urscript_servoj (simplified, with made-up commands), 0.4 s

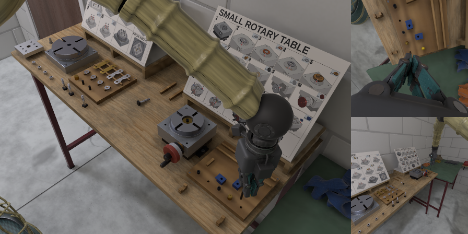R joints 127 19 -52 83 -142 55 -123, 614 -805 992, -1 0 -100, 78 -63 -1, 4. Torso joints 654. Base. Camera 181 -946 1650, 53 45 -71, 65 -76 0
servoj([2.2206, 0.3373, -0.9123, 1.4490, -2.4804, 0.9657, -2.1486])
rq_move(246)
set_torso([0.654])
set_base([0.000, 0.000, 0.0000])

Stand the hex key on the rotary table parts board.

servoj([2.1953, 0.3597, -0.9055, 1.4363, -2.4607, 0.9500, -2.3570])
rq_move(255)
set_torso([0.655])
set_base([0.000, 0.000, -0.0001])
